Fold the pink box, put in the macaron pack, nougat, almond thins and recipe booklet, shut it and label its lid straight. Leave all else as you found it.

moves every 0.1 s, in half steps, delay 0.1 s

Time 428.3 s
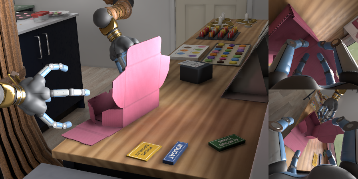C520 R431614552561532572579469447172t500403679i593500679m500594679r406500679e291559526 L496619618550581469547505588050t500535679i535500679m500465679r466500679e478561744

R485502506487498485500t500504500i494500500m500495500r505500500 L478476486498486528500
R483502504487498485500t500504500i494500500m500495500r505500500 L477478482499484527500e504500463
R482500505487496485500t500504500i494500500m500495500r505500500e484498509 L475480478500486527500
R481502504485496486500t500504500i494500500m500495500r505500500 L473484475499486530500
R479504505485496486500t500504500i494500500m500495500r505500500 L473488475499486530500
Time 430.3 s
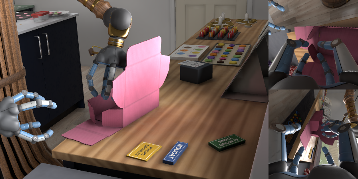C520 R410632555576526560558432455115t500431679i561500679m500566679r435500679e275550530 L462625582474592472482524595050t500535679i535500679m500465679r466500679e468576705

Rt500505500i496500500m500495500r505500500
Rt500505500i496500500m500495500r505500500
Rt500505500i496500500m500495500r505500500
Rt500505500i496500500m500495500r505500500
Rt500505500i496500500m500495500r505500500 L499498506
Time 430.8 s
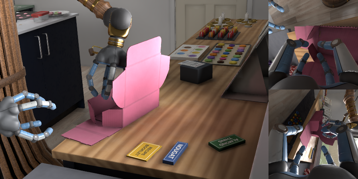C520 R410632555576526560558432455101t500439679i555500679m500559679r442500679e275549530 L462625582474592471482525595050t500535679i535500679m500465679r466500679e468576705

Rt500505500i496500500m500495500r505500500
Rt500505500i496500500m500495500r505500500
Rt500505500i496500500m500495500r505500500 L500498503
Rt500505500i496500500m500495500r505500500
Rt500505500i496500500m500495500r505500500
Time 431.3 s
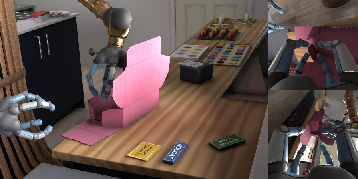C520 R410632555576526560558432455085t500446679i549500678m500551679r450500679e275549530 L462624582475592471482525595050t500535679i535500679m500465679r466500679e468576705

Rt500505500i496500500m500495500r505500500 Li510500500m500491500
Rt500505500i496500500m500495500r505500500 Li513500502m500487502
Rt500505500i496500500m500495500r505500500 Li515500503m500485503
Rt500505500i496500500m500495500r505500500 Li516500503m500485503
Rt500505500i496500500m500495500r505500500 Li515500501m500486501
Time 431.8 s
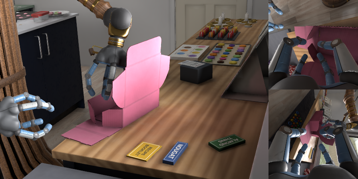C520 R410632555576526560558432455070t500454679i543500678m500544679r457500679e275549530 L462624582475592471482525595063t500535679i548500681m500452681r466500679e468576705

Rt500505500i496500500m500495500r505500500 Li513500500m500487500
Rt500505500i496500500m500495500r505500500 Li513500499m500488499
Rt500505500i496500500m500495500r505500500 Li513500499m500487499
Rt500505500i496500500m500495500r505500500 Li513500499m500487499
Rt500505500i496500500m500495500r505500500 Li513500498m500487498
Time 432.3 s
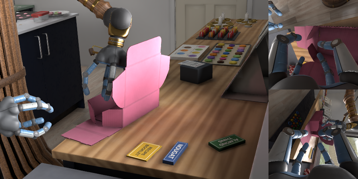C520 R410632555576526560558432455055t500462679i537500678m500537679r464500679e275549530 L462624582475592471482525595083t500535679i569500681m500433681r466500679e468576705

Rt500505500i496500500m500495500r505500500 Li512500498m500487498
Rt500505500i496500500m500495500r505500500
Rt500505500i496500500m500495500r505500500
Rt500505500i496500500m500495500r505500500
Rt500505500i496500500m500495500r505500500
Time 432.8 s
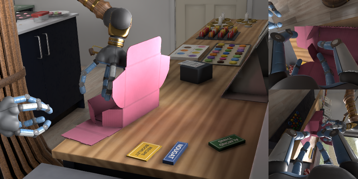C520 R410632555576526560558432455040t500470679i532500679m500530679r471500679e275549530 L462624582475592471482525595097t500535679i582500679m500418679r466500679e468576705

Rt500505500i496500500m500495500r505500500
Rt500505500i496500500m500495500r505500500
Rt500505500i496500500m500494500r505500500
Rt500505500i495500500m500494500r505500500
Rt500505500i495500500m500494500r506500500
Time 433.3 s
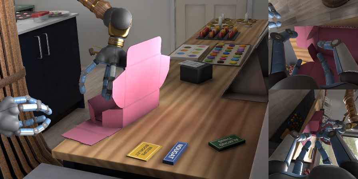C520 R410632555576526560558432455025t500478679i526500679m500523679r478500679e275549530 L462624582475592471482525595098t500535679i582500679m500418679r466500679e468576705

Rt500505500i495500500m500494500r506500500
Rt500505500i495500500m500494499r506500499
Rt500505500i495500500m500494499r506500499
Rt500505500i495500500m500494500r506500500
Rt500505500i495500500m500495500r505500500
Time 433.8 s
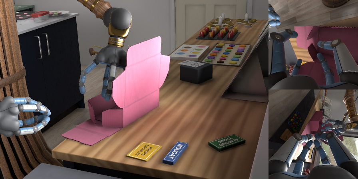C520 R410632555576526560558432455009t500486679i519500679m500514679r486500679e275549530 L462624582475592471482525595098t500535679i582500679m500418679r466500679e468576705

Rt500505500i495500500m499495500r505500500
Rt500506499i494500499m499493499r506500499
R498504501t500506499i494500500r506500499 L497502500
R497512502i494500499 L494508499
R497522502i493500499 L493516497499500498500
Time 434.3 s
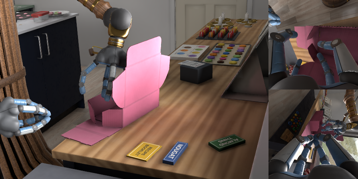C520 R410633555576526560558432455002t500490681i514500680m501511681r488501681e275550530 L462625582475592471482525595098t500535679i582500679m500418679r466500679e468576705

R496530501t500505497i494500497m499492496r508499496e512520504 L495524496
R495534503t500514492i482500489m500479488r521499488 L495528496499500498500
R496536505t500524485i469500478m500466476r534499476 L495528496498500497500
R497536502t500535474i455500461m499452458r548500458e515526504 L496528498
R496538498i456500462m499453459 L498530501499500498500
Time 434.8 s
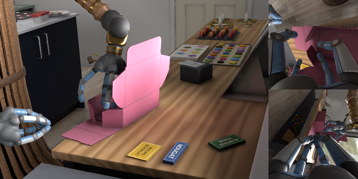C520 R409642555576526560558432455000t500492680i511500679m501509680r490501681e277556532 L461632580476592470483526595098t500535679i582500679m500418679r466500679e465578704

R497538500 L501532502e494504499
R497536502r547499459e511534516 L502532503
R501538504 L501530504
R505538504499500498500 L498530504
R507536503 L501528504
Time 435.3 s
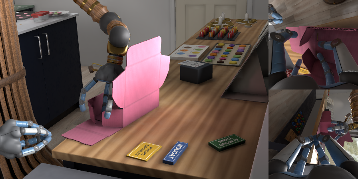C520 R409653555576526560558432455000t500492679i511500679m501509680r490501680e280564536 L461642580476592470483526595098t500535679i582500679m500418679r466500679e463581705

R508532501 L502526506
R506526501 L502520506
R502520503 L502514503
R501512502e506514508 L502512503
L501510502499500498500
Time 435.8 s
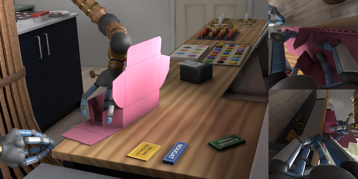C520 R410661555576525560558431456000t500492679i511500679m501509680r490501680e285571539 L462646581476593470482526595094t500532677i582500679m500418679r467499678e461583705

Lt500504502r498502501
L500510500499500498500r497502501
hold
Li492500500m500507500
Li483500501m500517501
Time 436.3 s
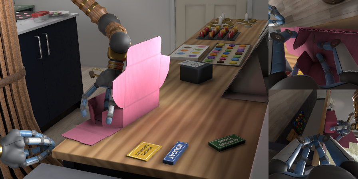C520 R410661555576525560558431456000t500492679i511500679m501509680r490501680e285572540 L462647581477593471482525595094t500531677i582500679m500418679r467498678e462582704

Lt500505502i491500503m500509503
Li493500503m500508503
Li492500503m500508503r496502502
Li489500502m500511502r496501502
Li488500501m500513501
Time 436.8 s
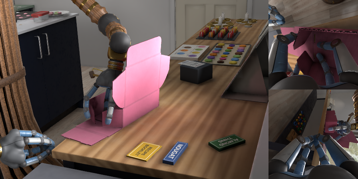C520 R410661555576526560558431456000t500492679i511500679m501509680r490501680e285572539 L462647581477593471482525595079t500532677i567500682m500434682r467499678e462582704

Li487500500m500514500
hold
hold
hold
hold
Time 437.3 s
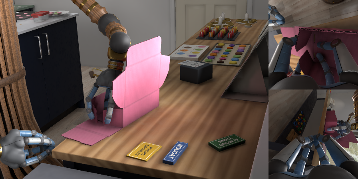C520 R410661555576526560558431456000t500492679i511500679m501509680r490501680e285572539 L462647581477593471482526595064t500532677i553500683m500448683r467499678e462582704

hold
R503498505 L499510506492500503500
R509498506 L499508508486500508500
R512496506 L497508510485502510500
R515496507 L495508511485500510500
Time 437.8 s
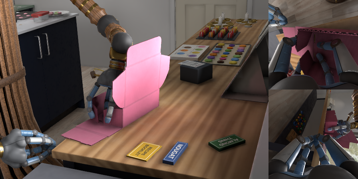C520 R412661555576525560558431456000t500492679i511500679m501509680r490501680e285573539 L462646582474590466481530593063t500531677i552500683m500449683r467498678e460585707

R516498509 L492508510485500510500
R517498510 L491508511484500511500i487501499m500514498e483520524
R520500511 L491508511485500513500m500515498
R520500511 L491506511486502512500i487501498m500515497r497504502
R517500510 L494508512486502512500i486501497m500515496
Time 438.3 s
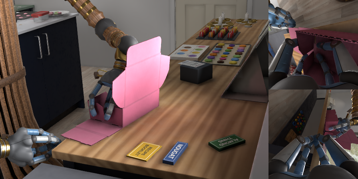C520 R417661557576525560558432456000t500492679i511500679m501509680r490501680e288574539 L461646583466582454478541589050t500529676i543500682m500460682r467496678e456590715

R514500510 L495508511486500512500i486501496m500514496
R513498508 L495508511486500512500i487501497
R509498506 L494508512488500511500
R505498504 L494508509491500509500i492501499
R501498502 Li489504498m498501500
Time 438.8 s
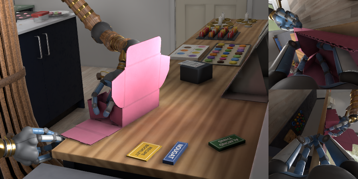C520 R420661559576526560558431456000t500492679i511500679m501509680r490501680e290575539 L461646585460573445474549583038t500530676i532498680m501473678r467496678e450594720

Li488506497
L496510505i486509495
L496510505i484511493
R500498503 Li483512492m499503499
R502494503 L496510505498502504500
R505488504
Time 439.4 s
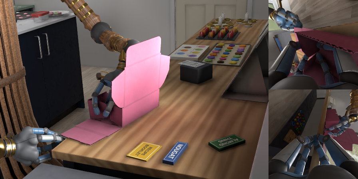C520 R420661559576525560558431456000t500492679i511500679m501509680r490501680e290576539 L461645585460573445474549583038t500531677i529499679m501473678r466496678e450595720

R508484504500502503500
R508480504e498486490
R506476501500502500500
R503474500
R501472502e495486489
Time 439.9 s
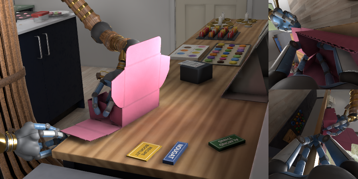C520 R422657559577526559558432455000t500492679i511500679m501509680r490501680e289573537 L461645585460574445474548584038t500531677i528500679m502474678r466496678e450594720

R502472503
R502474503
R502474503
R501474502
R500474500
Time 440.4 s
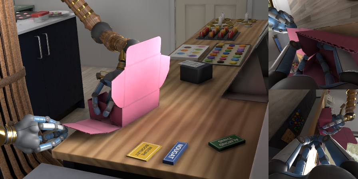C520 R423650559577526558558432455000t500492679i511500679m501509680r490501680e287569535 L461645585460574445474548584038t500531677i528500679m502474678r466496678e450595720

R502474503
R508476504500498500500
R512478504500496500500e507498495
R515476504
R516476506499496498500
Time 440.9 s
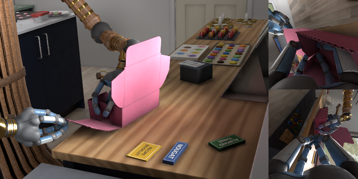C520 R424644560576526560559432455000t500492679i511500679m501509680r490501680e286566534 L461645585460574445474548584038t500531677i528500679m502474678r466496679e450594720

R517478507
R519478506500496500500
R518478505498496501500
R515478507500496503500
R513480508500494503500
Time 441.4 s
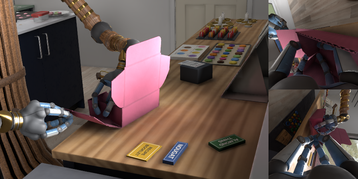C520 R429638561574527562560432458000t500492679i511500679m501509680r490501680e289564530 L461645585460574446474548584038t500531677i528500679m502474678r466496679e450594720

R509488506498496501500
R503494505
hold
hold
hold
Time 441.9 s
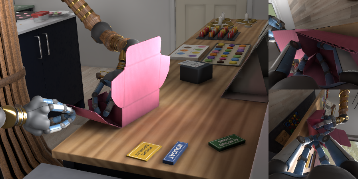C520 R431635562572528564562432460000t500492679i511500679m501509680r490501680e292561527 L461645585460574446474548584038t500531677i528500679m502474678r466496679e450594720

hold
R510492503498498501500
R519486506498496501500e519500489
R521488510497494502500e521504492
R521492510497494502500
R521494510497494502500
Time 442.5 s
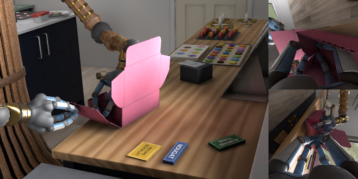C520 R434633562569529566564432463000t500492679i511500679m501509680r490501680e295561526 L461645585460574446474548584038t500531677i527500679m502474678r466496679e450595720

R522498511495494503500
R525498514496494505500e532500487
R525498514498494504500
R524500513497494502500e530508494
R524504513497494502500
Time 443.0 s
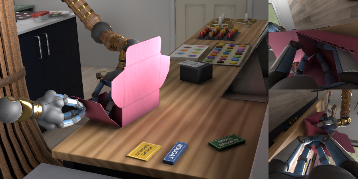C520 R440633565564533569568434469000t500492679i511500679m501509680r490501680e303561522 L461645585460574446474548584038t500531677i527500679m502474678r466497679e450594720

R522506514498496501500
R522508514498496501500
R521508512498496501500
R521506512497494502500
R519506513
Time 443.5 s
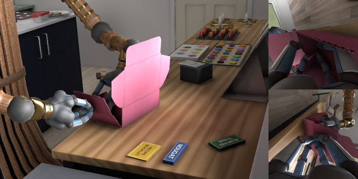C520 R446635568560535572570434474000t500492679i511500679m501509680r490501680e311562520 L461645585460574446474548584038t500531677i527500679m502474678r466497679e450594720

R516504513498496501500
R514504510498496501500
R512504506
R506502505
hold
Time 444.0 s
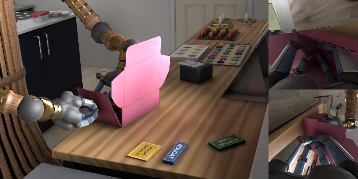C520 R450637570557537573572435477000t500492679i511500679m501508680r490501680e318563519 L461645585460574446474548584038t500532677i527500678m502474678r466497679e450594720

hold
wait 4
R501498504
hold
R498498501t500529478i461500467m499458464r543499463
R495498496t500506492i481500483m499482484r519499483
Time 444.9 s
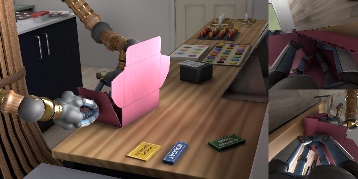C520 R451637571557537573572435477000t500492679i511500679m501508680r490501680e318563519 L461645585460574446474548584038t500532677i527500678m502474678r466497679e450594720

R493498490t500485498i512500497m499512496r489499495
R489498484t500475501i524501500m499527501r475500499
R484500477t500481502m499526502
R483500475t500485501i521501504e492496499
R483500475i510500502m500509501r493500501
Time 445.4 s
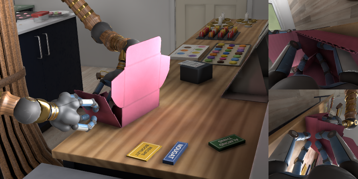C520 R448637566557537573572435477036t500471679i528500677m500527678r472500678e315563520 L461645585460574446474548584038t500532677i527500678m502474678r466497679e450594720

R482498474502498499500t500496500
R482496474i503500501m500501500
R484498477500500497500
R486498480502500496500i501500501m500499500e495502503
R488498486i500501500
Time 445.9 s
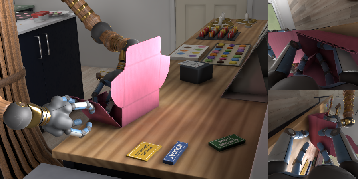C520 R443637559557536574571434477051t500465679i538500679m500535679r465500679e312563520 L461645585460574446474548584038t500532677i527500678m502474678r466497679e450595720

R491498491i499501500
Ri498500500
Ri497500500
hold
Ri499500499
Li508500499m500492499
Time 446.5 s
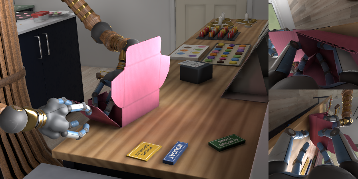C520 R441636556557534574571433477050t500465679i535500679m500535679r465500679e311562520 L461645585460574446474548584038t500532677i527500678m502474678r466497679e450594720

Li509500500
Li508500499
Li509502500m499492499
Li510504500m499491499
Li513505502m498490500
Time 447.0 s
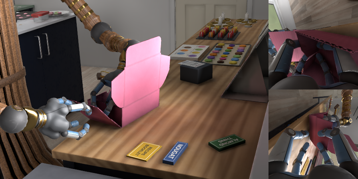C520 R441636557557534574571433477050t500465679i535500678m500535679r465500679e311562520 L461645585459572445474549583046t500530676i537499677m502465676r467496678e450595720

Li517505504m498486503
Li518504504m498482505
hold
hold
hold
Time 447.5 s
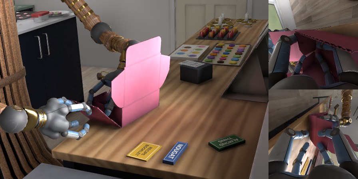C520 R441636556557534574571433477050t500465679i535500678m500535679r465500679e311562520 L461645585459572444474549583067t500530677i560504682m500444681r467496678e450595721

hold
hold
L496484501t500504502i489496496m500506498r500504500
L494456499t500493498i471496491m500524493r517504493
L496438498t500478489i456496482m500540484r533502482
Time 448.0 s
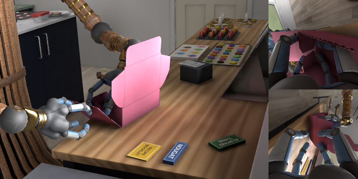C520 R442637556557534574571433477050t500465679i535500678m500535679r465500679e311562520 L460643585458572445474549583069t500534678i555503680m500446680r466499679e450595720

L500438500t500471483i454499477m500545477r540501473e525480497
L503456508502502499500t500482489i470500485m500531484r524500483
L508476514507502495500t500521511i515500513m500486512r471500515
Rm501500500 L517484520510502493500t500523512i519500514m499484513
L521484527511502492500i521500513m499482512
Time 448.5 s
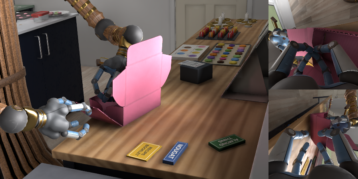C520 R441636556557534574571433477050t500465679i535500679m499534679r465500679e310562520 L462631586460575448476546585024t500522674i520500671m500478671r485499670e455591721

L523486533512502489500
L521490534514502488500
L522494536515502490500
L526498538515500490500
L530502540513500491500e524476510
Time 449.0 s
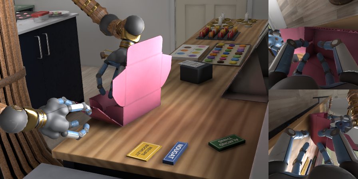C520 R441636556557534574571433477050t500465679i535500679m500534679r465500679e310562520 L469629595467585458481538591050t500535679i534500678m500466679r466500679e461586723

L530506540513500491500
L531512541513500491500
L529514538511502492500
L523516530510502493500
L516522523507500493500
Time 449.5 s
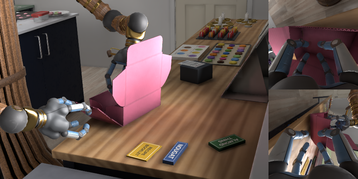C520 R441636556557534574571433477050t500465679i535500679m500534679r465500679e310562520 L478633606474591468484529595050t500535679i534500678m500465679r465500679e465581727

L511530516505500494500
L506538513
L504544509503500498500
L503546508e495506496
L502538506502500499500
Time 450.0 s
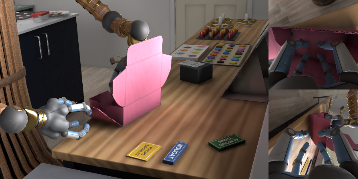C520 R441636556557534574571433477050t500465679i535500679m500534679r465500679e310562520 L481643609478593472485525596050t500535679i534500678m500465679r465500679e464583728

L502526506
L500516503
Lt500503501
Lt500505502r498503501
hold
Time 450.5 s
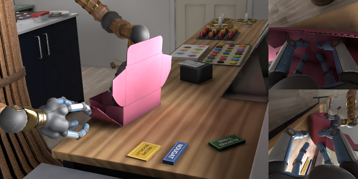C520 R441636557557534574571433477050t500465679i535500679m500534679r465500679e311562521 L481647610478594473485524596046t500531677i534500678m500465679r467498678e463583728

Lt500506503r497504501
R504496509 Lt500507503r497504502
R509492516
R513488525 Lt500508504r496505502
R517486532501502502500 Lt500509504
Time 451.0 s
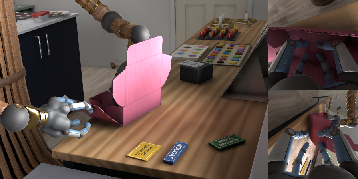C520 R443636558557534574571433477050t500465679i535500679m500534679r465500679e311563520 L481647610478594473485524596047t500532677i534500678m500465679r467499678e463583727

R521484537 Lr495505502
R522482538 Lt500509504
R524482537m500501499e509514506 Lt500510505r495505503
R524482534498502501500
R524486534 Lt500511505r494504503
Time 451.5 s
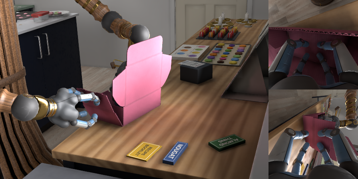C520 R449631568558535574571434475050t500465679i535500678m500534678r465500679e313564521 L481646610478594474485524596047t500532678i534500678m500465679r467500678e464583727

R528488537497500502500m500500501
R530490540497500502500m500500501 L498514504t500512504r493504502
R530492540495500503500i500501501
R524498534492500506500i500500501
R518502526490500507500e542460473 Lt500513505r492504503
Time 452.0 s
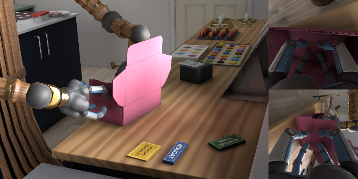C520 R457629578557539573573435478050t500465679i535500679m500534679r465500679e320562518 L481646609478594473486524596048t500533678i534500678m500465679r467500678e464583727

R514502520487500509500
R510502518486500512500 Lt500513505
R509504516486500512500 Lt500514505r492503503
R508504514484500511500
R506504513484500511500 Lr491503503
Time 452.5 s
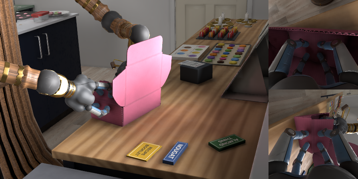C520 R460630581553552567579440485050t500465679i534500679m500534679r465500679e332548510 L481646609478594473486524596048t500533678i534500678m500465679r467501679e464583727

R507502510485500513500i501499500m499501501 Lt500515505
R506502508485500513500 Lr491502503
R507502510485498510500
R505504511485498510500 Lr490502503
R504504509485500513500
